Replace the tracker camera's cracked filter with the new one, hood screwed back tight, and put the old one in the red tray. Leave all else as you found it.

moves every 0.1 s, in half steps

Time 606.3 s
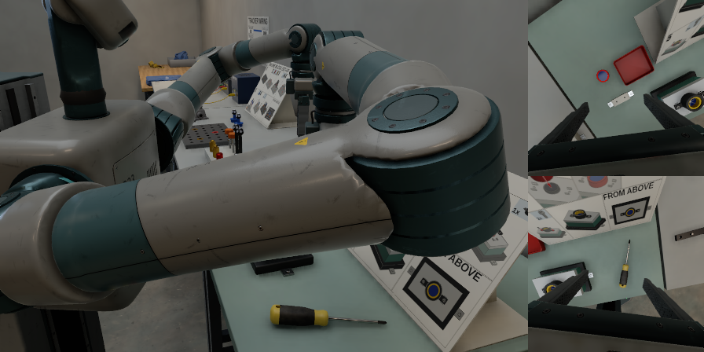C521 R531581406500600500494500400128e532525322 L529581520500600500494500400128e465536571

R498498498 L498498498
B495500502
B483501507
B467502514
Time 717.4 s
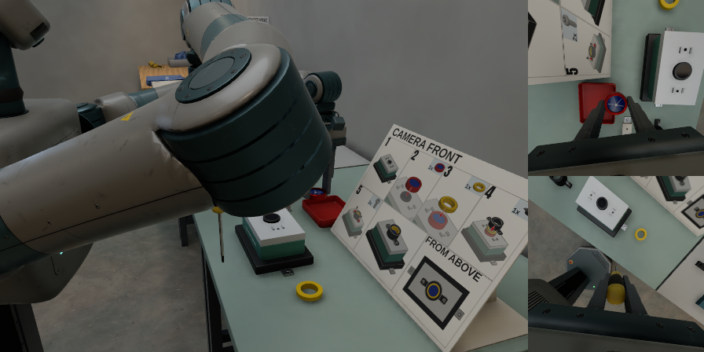C521 R484570407500600500571500429029e499518325 L538607489499600499412499452051e477546548

L562536564502488496500
L542530542502492496500
L522518522
L507508509500498498500
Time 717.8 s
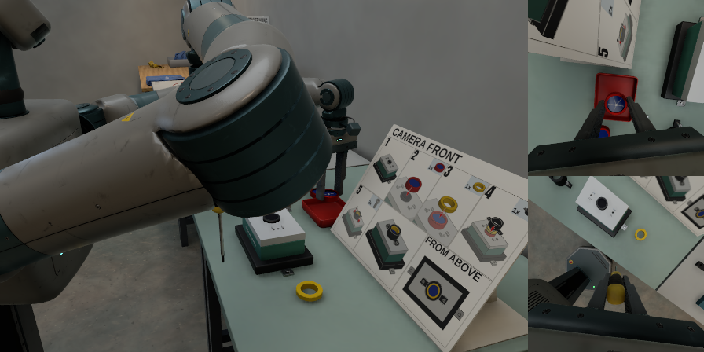C521 R484570407500600500571500429029e499518325 L546612498500600500415500447051e477549548

hold
hold
hold
L498512498
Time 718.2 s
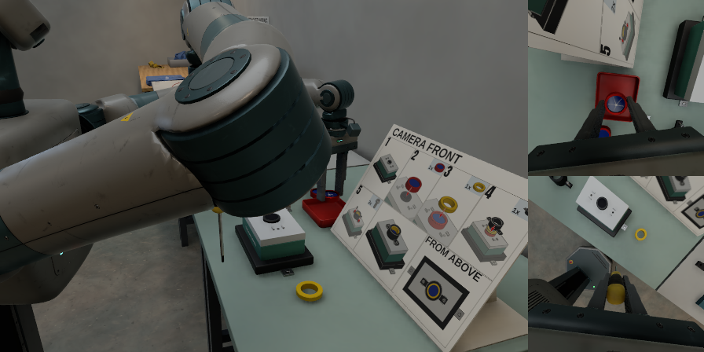C521 R484570407500600500571500429029e499518325 L547613499500600500415500447051e477549548

L498528500
L496548502
L496558502
L496550502
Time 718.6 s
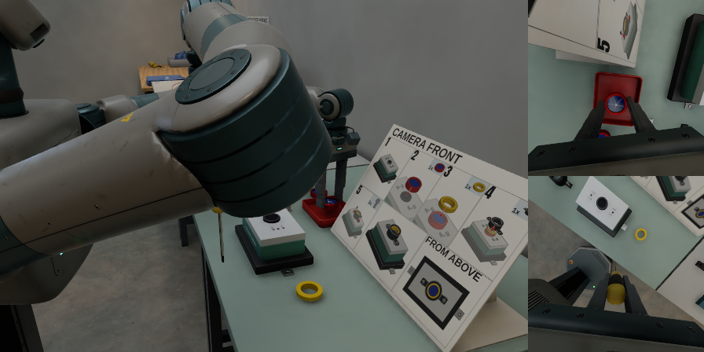C521 R484570407500600500571500429029e499518325 L547620499500600500415500447051e477553549

L496536500
hold
hold
hold
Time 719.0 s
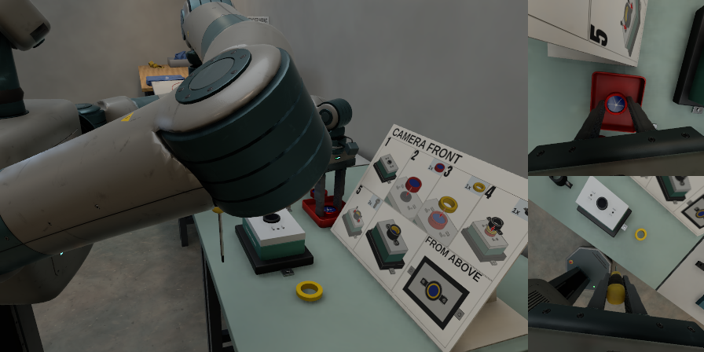C521 R484570407500600500571500429029e499518325 L546624499500600500415500447051e477555549

L498498498500500500510
hold
hold
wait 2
L498490498
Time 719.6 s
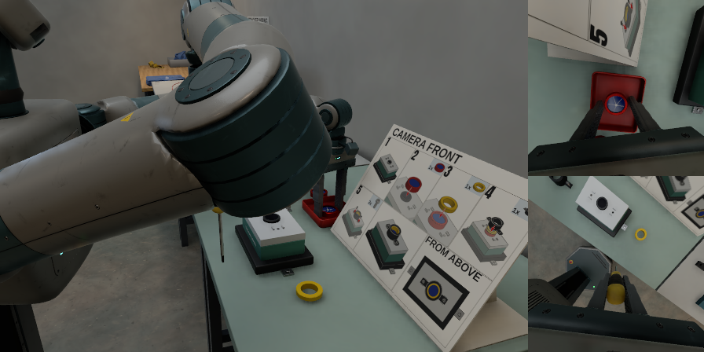C521 R484570407500600500571500429029e499518325 L546625499500600500415500447061e477555549

L498480500
L498464500e505478494
L498450504
L496446522
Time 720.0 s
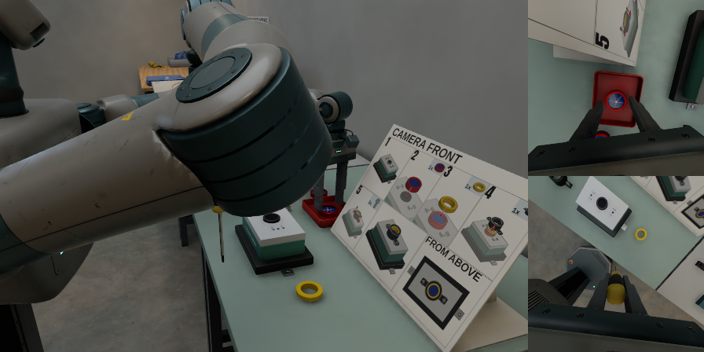C521 R484570407500600500571500429029e499518325 L546620499500600500415500447061e477553549

L494448546
L491462581
L490474610
L489488625
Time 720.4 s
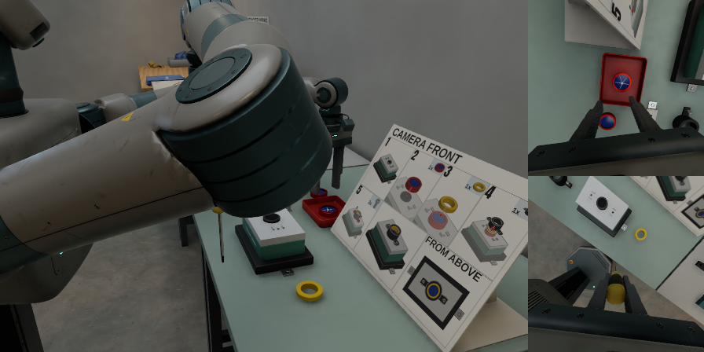C521 R484570407500600500571500429029e499518325 L545613513500600500415500447061e472550554

L489496621e461502535
L489502597502498500500
L492504568
L495504536
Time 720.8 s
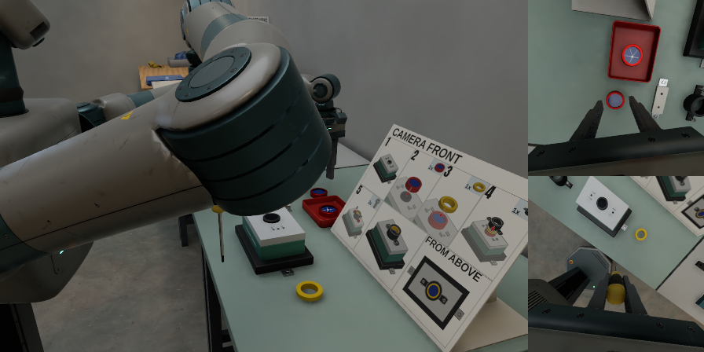C521 R484570407500600500571500429029e499518325 L544614529500600500416500446061e465551559

L497502516
hold
hold
hold
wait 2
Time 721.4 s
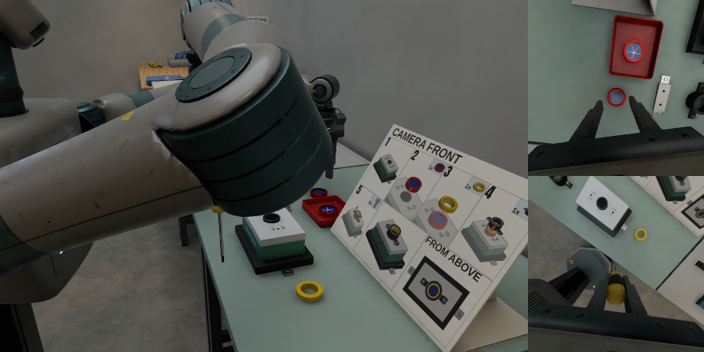C521 R484570407500600500571500429029e500518325 L544614531500600500416500446061e464551560

L498512498500500500514
L496528498
L496548498
L496556498
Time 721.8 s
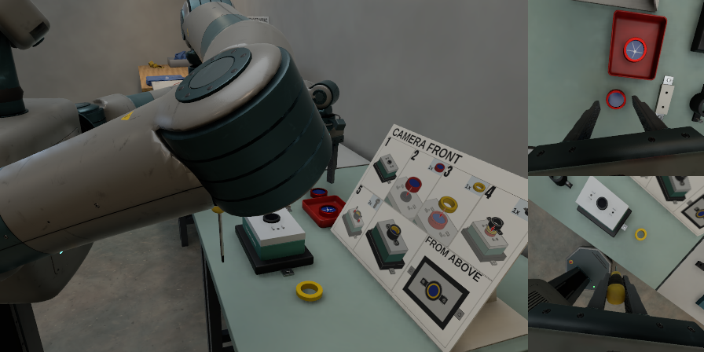C521 R484570407500600500571500429029e499518325 L544619531500600500416500446075e464553560

L496550498
L496534498
hold
L498504498
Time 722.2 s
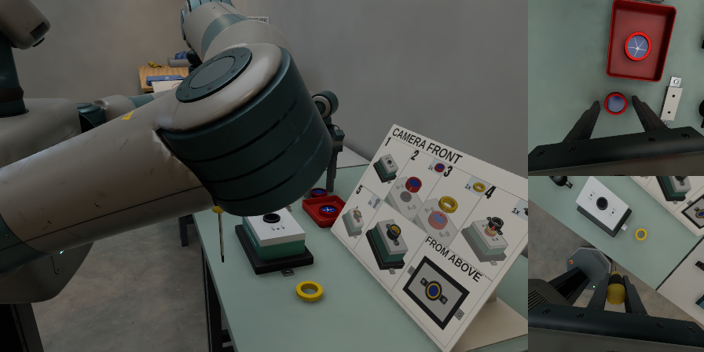C521 R484570407500600500571500429029e499518325 L544625530500600500416500446075e464556561

hold
hold
L498498498500502500460
L498496498500502500460
L498496498500500500460
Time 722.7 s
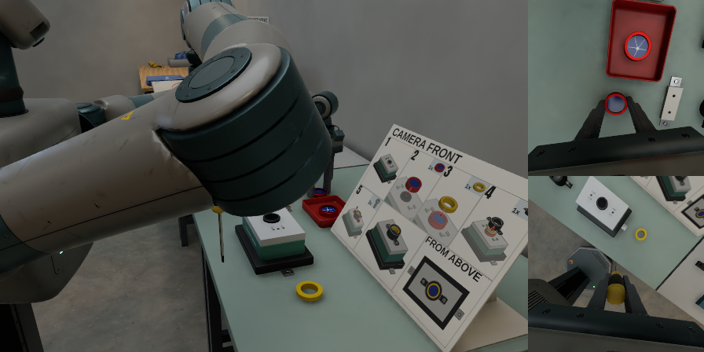C521 R484570407500600500571500429029e500518325 L544626530500600500415500447051e464556561

L498496498500500500490
L498492498500500500490
L496484496500500500490
L493466487500502500500
L486444473500504500500e502472496
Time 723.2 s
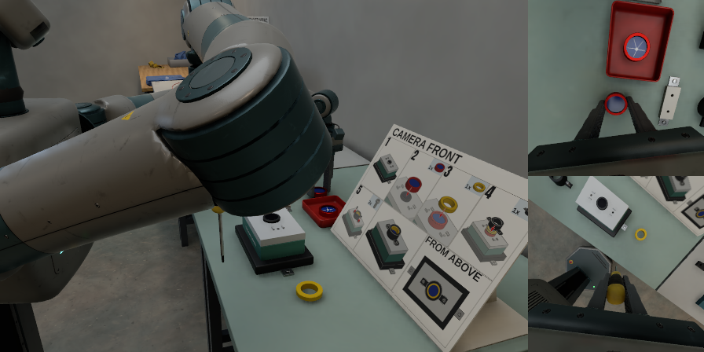C521 R484570407500600500571500429029e500518325 L544625530500600500415500447051e464556561

L474428449500506500500
L461422424500510500500
L449428403500512500500
L444438388500512502500
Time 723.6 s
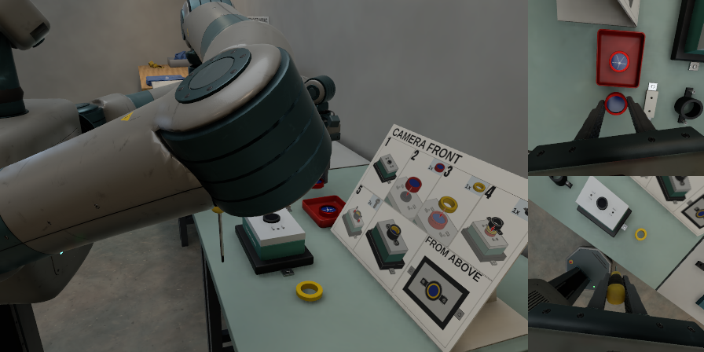C521 R484570407500600500571500429029e499518325 L540614522500600500413500450051e463550560

L440448382500512502500
L439456378500512502500e526474476
L435462374500512502500e531476473
L435466372498512502500e535474467
